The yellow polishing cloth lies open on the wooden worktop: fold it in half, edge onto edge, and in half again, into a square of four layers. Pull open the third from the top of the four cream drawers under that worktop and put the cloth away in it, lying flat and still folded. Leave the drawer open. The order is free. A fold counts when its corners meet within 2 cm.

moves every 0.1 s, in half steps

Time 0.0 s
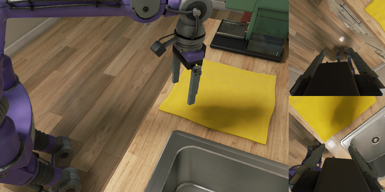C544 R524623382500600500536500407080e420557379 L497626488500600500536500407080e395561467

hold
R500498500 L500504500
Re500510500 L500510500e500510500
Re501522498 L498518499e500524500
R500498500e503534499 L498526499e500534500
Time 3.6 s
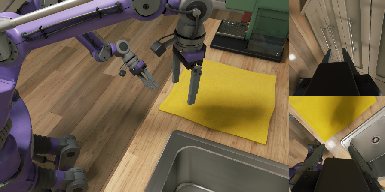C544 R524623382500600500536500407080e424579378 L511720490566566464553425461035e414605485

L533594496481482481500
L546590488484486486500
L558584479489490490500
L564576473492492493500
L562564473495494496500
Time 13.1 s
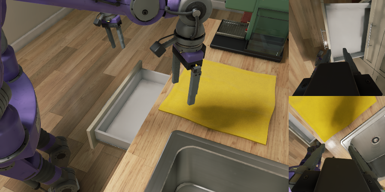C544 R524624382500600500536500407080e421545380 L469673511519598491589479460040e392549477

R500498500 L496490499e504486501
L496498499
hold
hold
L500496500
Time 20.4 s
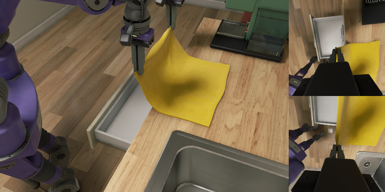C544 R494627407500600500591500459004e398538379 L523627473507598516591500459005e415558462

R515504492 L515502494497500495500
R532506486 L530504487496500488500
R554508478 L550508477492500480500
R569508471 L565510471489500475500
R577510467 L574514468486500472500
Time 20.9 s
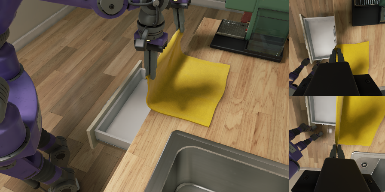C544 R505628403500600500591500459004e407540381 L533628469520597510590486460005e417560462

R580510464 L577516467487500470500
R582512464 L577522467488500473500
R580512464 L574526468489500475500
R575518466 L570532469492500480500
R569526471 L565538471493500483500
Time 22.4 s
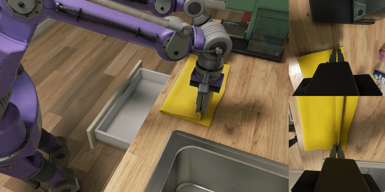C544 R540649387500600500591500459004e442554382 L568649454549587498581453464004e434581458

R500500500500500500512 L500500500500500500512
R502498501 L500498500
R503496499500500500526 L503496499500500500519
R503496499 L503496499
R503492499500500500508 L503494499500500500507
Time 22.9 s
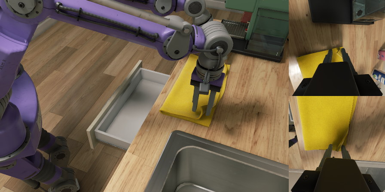C544 R541649387500600500591500459030e442555382 L569649454549587498581453464030e435582458

R500478500500496500500 L496478501500504500500
R497464501500492500507 L487464502503508499507
R496458501500482500500 L475458494507516498500
R498462499500472500500 L464460481511526499500
R501478496501468498500 L458478467515532501500
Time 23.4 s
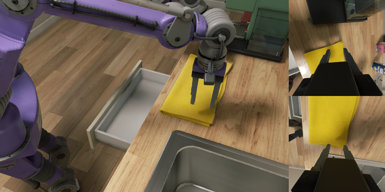C544 R540640387500600500596500472044e439553382 L564640452549587496575455452044e430574458

R504496495501466498500 L459496459515532501500
R504504495501464498500 L458502454515534501500
R503504497501464498500 L457502454515534501500
R501502496501464498500 L457502454515534501500
R502502494500464500500 L458502454515534501500
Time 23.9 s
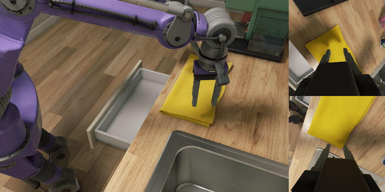C544 R541640386502600501600498505044e439552381 L552640440547588493555464425044e421564455

R504504495500464500500 L458502454515534501500
R504504495501464498500 L458504454515534499500
R501504496501464498500 L457504454515534499500
R501502496501464498500 L457502454515534501500
R504502495501464498500 L457502454515534501500
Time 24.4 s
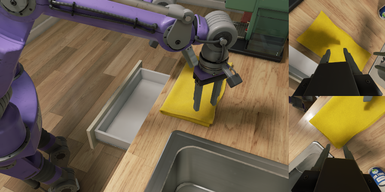C544 R542641385502600502592497539044e440553380 L540640427545589490527476407044e414558452

R504504495501464498500 L458502456515534501500
R504504495501464498500 L458504456515534501500
R503502497501464498500 L457504454515534501500
R501502496500466500500 L457502454515532501500
R501504496500466500500 L457502454515534501500
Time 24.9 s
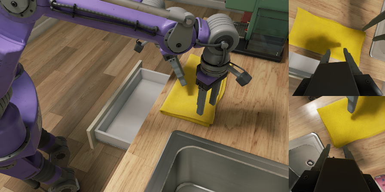C544 R543641383502600504574496568044e440553380 L528641414542590489496490401044e408554449

R504504495501464498500 L458504454515534501500
R503506497501464498500 L460506450515532501500
R501514496501466498500 L468514438515530501500
R501522498501468498500 L481520432513526500500
R501520498500474500500 L490520444508520501500
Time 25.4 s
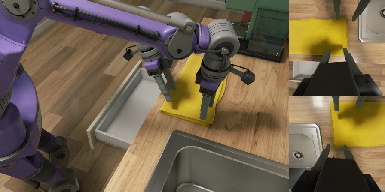C544 R543645383502600505547495588044e442554379 L519644399539592490467503406044e406553445

R500514500500484500500 L495516460504512499500
R499508502500492500500 L496508480502506501500
hold
R500500500 L500500500
hold
R500502500 L500502500
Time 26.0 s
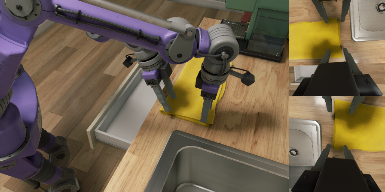C544 R543647383502600505540495591044e442555379 L518646393537592489462505408044e408554442

R499512502499498497500 L500512500499496497500
R501522504499494497500 L498522499499494497500
R501526504499494497500 L498526499499494497500
R501528503499496497500 L498528499
R500526500 L498526499
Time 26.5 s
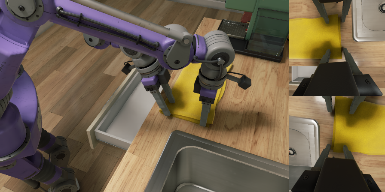C544 R543652383504600504537495593044e443555380 L518652393540591490465505406044e409555442

R500520500500500500491 L500522500500500500491
R501512503 L501512503
R501506504499500502490 L503508503500500500482
R503506505499500502490 L503508503
R505506504500500500490 L504510501499500502490
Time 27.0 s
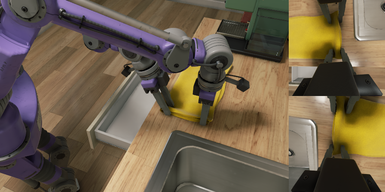C544 R543654384504600504537495593025e444556380 L518653394541591491465506406026e409556441

R505506504500500500490 L505510504
R505506504499500502490 L505510504499500504491
R505506504 L505510504
R504508506498500499494 L505510504497498501494
R504506506498500499494 L506510506497498501494
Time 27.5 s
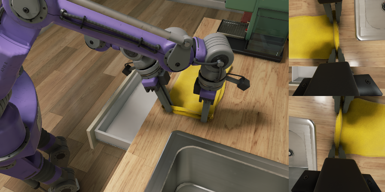C544 R544654385504600504536495593010e445556381 L518653395540591490466505406007e409556442

R506506506500500500495 L506510506499500502500
R506508506502500501495 L506510508
R506504508 L508508509
R508490509 L507492511
R509472511 L508474513
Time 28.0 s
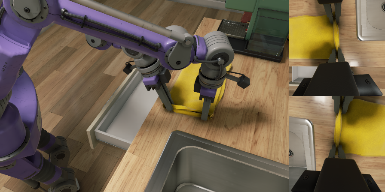C544 R544653387503600505536494593008e445557381 L519653397540591490466505406006e409556443

R509450518 L509452518
R509438524 L509438524
R512434534 L511434535
R514438539 L516438541
R514452534 L514452534
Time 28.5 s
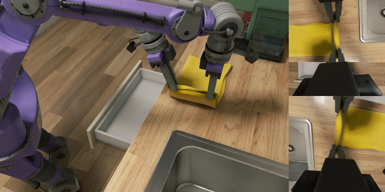C544 R547637394503600504536495593008e443556383 L522637404539591490466505406006e405552447

R511470525 L509468524
R505484510500500500500 L505484510
L501496503
hold
hold
hold
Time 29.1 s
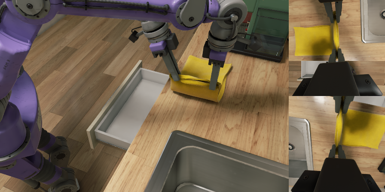C544 R549633398503600504536495593008e444556384 L524633408540591490466505406006e404551448

R509496518499500497500 L508490515
R519488538498500493500 L516478533
R531482559497500490500 L527468551
R539480572496500488500 L533462564
R540486581494500485500 L536470575
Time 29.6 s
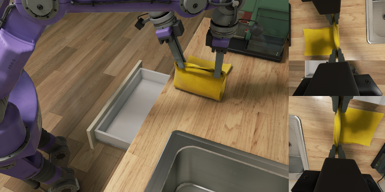C544 R555629409509600502536495593008e447559388 L529626418540591490466505406006e405552451

R539496585494500485500 L537486578
R538510582496500488500 L534508579
R533524577498498489500 L531526578
R529534569499498491500 L527540568
R524540559498500493500 L521548558
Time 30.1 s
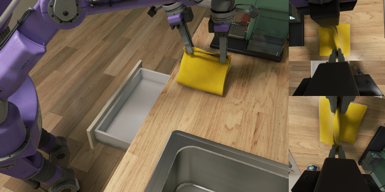C544 R564633431519598498535495594008e453568398 L538629439540591490466505406006e411555456

R519544549 L517554548
R516544541 L516554541
R514546534 L513554536
R513546530 L511554531
R511538525 L508548526
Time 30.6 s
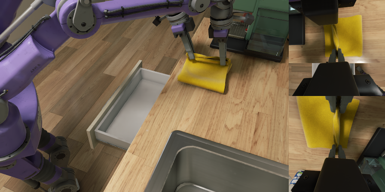C544 R568645442521598497535495594008e459578404 L542644450540591490466505406006e417560460

R508528520 L506536519
R504516512 L502518511
hold
hold
R501500498
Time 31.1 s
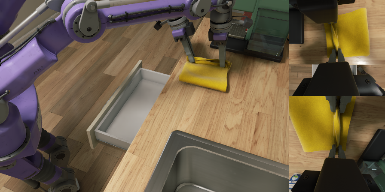C544 R569649445521598497535495594008e460581406 L543649453540591490466505406006e419562461

R501500498500500500510 L500502500500500500511
R502498501 L502500501
R501496503500500500524 L501496503500500500526
R503496505 L501496503
R501492504500500500508 L501494503500500500515
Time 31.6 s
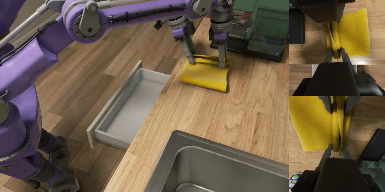C544 R570649445521598497535495594032e461582406 L544648453540591490466505406032e419562461

R499480502 L501480503
R499464496500500500509 L499464497500500500508
R493454478505500504500 L494452481504500501500
R481452458510502508505 L488450462506500502505
R472466433513504513500 L482466441508500501500
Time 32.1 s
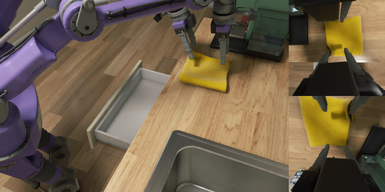C544 R568639441518598500536493593050e459578403 L542639449539592492466506406049e417559459

R464486418516504516500 L478486427510502501503
R466508421516504516500 L478508429509502503500
R474522434513502513500 L481522439508500503500
R483528456508502509500 L486528459504500501500
R489524475504502506503 L491524476
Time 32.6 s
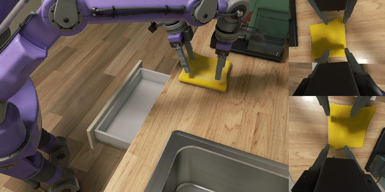C544 R560641423507599512540486591050e455568392 L537641433538593499465513407052e415558452

R495514490501500503500 L495514490
hold
hold
hold
L500500500502500501500
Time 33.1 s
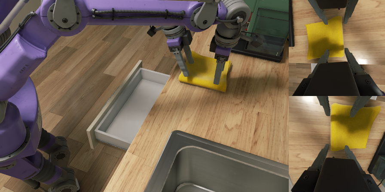C544 R559643421505599513540486591053e455567391 L536642431537593499465513407052e415558452

R500500500
hold
hold
hold
R496518501500496500500 L496518499500496500500
R493536502500492500500 L491536497500492500500
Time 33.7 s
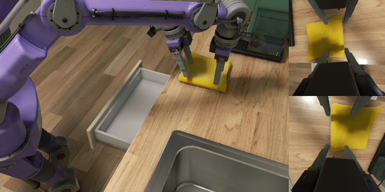C544 R559644421505599513539486591053e455567391 L536644431537593500466513407052e415559452

R493540502500492500500 L491540497
R496536501 L494536498500496500500
R497534501500498500500 L498534499
R499528502500500500489 L499528502500498500489
R501516503500500500500 L501516503
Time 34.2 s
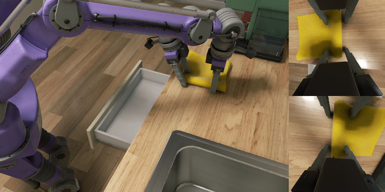C544 R558654422505599513536486592053e456568392 L535653431538593501470514406052e417560451

R503508505500500500478 L503508505499500502479
R505508504 L503510503
R506508502497500501490 L503510503497500501490
R506508502 L505510504
R506508502497500501490 L505512504497500501490
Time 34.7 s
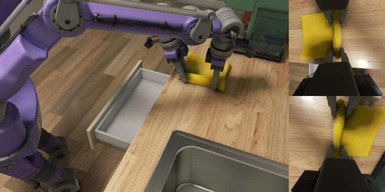C544 R558654423505599514535485592023e456569392 L535653432538592502470514406023e417560451

R507508504499500502490 L504512506499500504490
R508510503497500501492 L505512504499500504492
R507510504498500499492 L507512504499500502492
R507510504498500499494 L506514506497500501494
R509512505499500502494 L506514508499500502494
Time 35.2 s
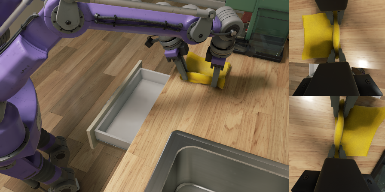C544 R558653424505599513535485592012e456570393 L535653433539592501469514406012e417560452

R510508508500500500494 L508510509499500502494
R509492510503500499500 L509494511504500501500
R509472510508500496500 L508474513509500499500
R506446508513502494500 L504448512514500496500
R498428506517504493500 L499428510517504493500
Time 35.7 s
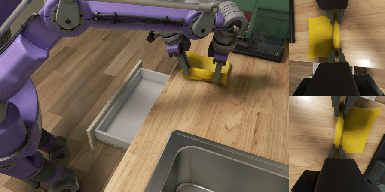C544 R560647426507598519535480591011e455568392 L537647435539592506470520407010e415559452

R488416504520508490500 L489416513520510490500
R483410507523514489500 L485412518523512489500
R478410507525516487500 L483410518523514489500
R479416506523516489500 L484414516522516491500
R482434502518512491500 L487434513520514492500
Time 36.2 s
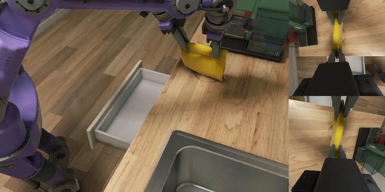C544 R555623428520591536542459581011e441554387 L533623439549585518462540417010e403550453

R489456501513508494500 L492456510515508494500
R497478501508506496500 L497478508508504496500
L499494502
R500500500502500501500
R500502500
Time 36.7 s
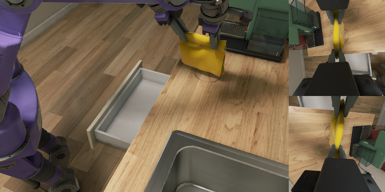C544 R554617428523589540544453577011e436551386 L532617441553582521460546421010e400548453

hold
hold
hold
hold
hold
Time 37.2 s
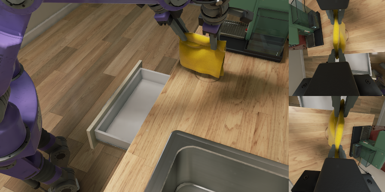C544 R554617428523589540544454577011e437551386 L532617441553582521460546421010e400548453

hold
hold
hold
R490498503500508500500 L496500507502508501500
R481498506500516500500 L491498514502516501500
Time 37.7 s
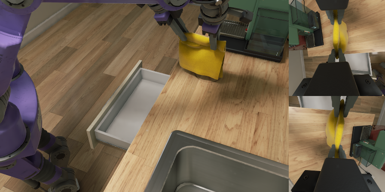C544 R553617428524589540546454576011e436551386 L532617441553582520458546422010e399548454

R468496512501524498500 L483496524500524500500
R459496516500530500500 L480496529499530502500
R452496516501534503500 L476498532499536502500
R452498516501538503500 L476498532499538502500
R452498516499538502500 L476496532499538502500
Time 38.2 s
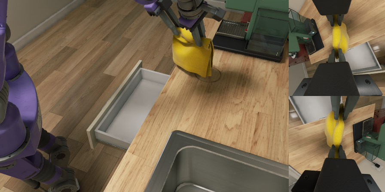C544 R542616432534589532565454560011e422544385 L527616449555583505438545436010e391544459

R451496515499536502500 L476496534499536502500
R451496515499538502500 L476498534499536502500
R451496515499538502500 L475498531499538502500
R450498517499538502500 L475498531499538502500
R449502519499538502500 L474500533499538502500
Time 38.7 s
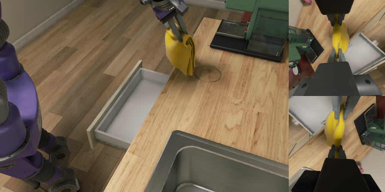C544 R528615436541589517582455535011e409540384 L520615458553584485419544460010e385542463

R449506521499536502500 L474504533499538502500
R448510522501536503500 L475508531499538502500
R447514526501538503500 L477514530500538500500
R446518528501538503500 L475518530500538500500
R445522530499538502500 L473522531502538501500
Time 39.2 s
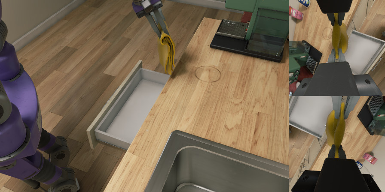C544 R514618443544590503590456505011e404539382 L513618467544584467410543490010e386543466

R443524531499538502500 L475524531502538501500
R442524533502538501500 L475524530500536500500
R444524534502536501500 L473524529500536500500
R447522533501534503500 L473524529502536501500
R450520529499532502500 L476522528502534501500
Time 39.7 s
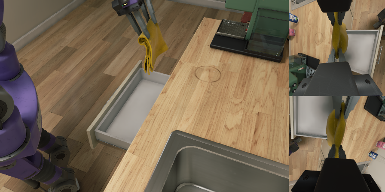C544 R498625452542590488586456475011e405540386 L505624475531584455412543520010e391545470

R461516521500526500500 L484516522500526500500
R474512514502518501500 L489510513499516502500
R488506504502510501500 L494506506502508501500
R496502499
hold
